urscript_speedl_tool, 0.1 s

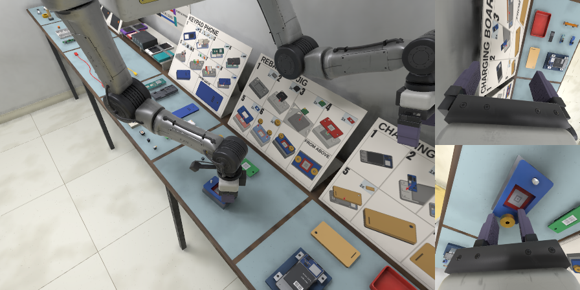R 34 694 459, 0 100 0, 7 0 100, 38. L 455 418 443, 23 93 -29, -79 0 -62, 94. Base. Camera 747, 0 73 69, 100 0 0

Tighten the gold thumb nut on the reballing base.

speedl(in_tool([0.000, 0.000, 0.000, 0.00, 0.00, 0.00]), a=5) # right
rq_move(151) # right
speedl(in_tool([0.000, 0.000, 0.000, 0.00, 0.00, 0.00]), a=5) # left
rq_move(0) # left
set_base([0.000, 0.000, 0.00])
